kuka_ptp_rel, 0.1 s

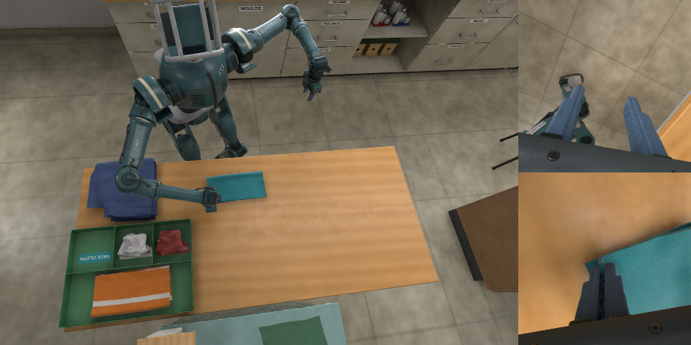R joints 81 51 -107 97 -83 70 -13, 407 -232 26, -22 14 -97, -80 53 26, 3. L joints 98 100 -97 121 -91 90 -88, 307 447 175, 1 0 -100, 94 -34 1, 44. Torso joints 412. Base. Camera 782 -398 1323, -24 30 -92, 64 76 8

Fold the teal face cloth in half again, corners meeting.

R: GRIP(5.8)
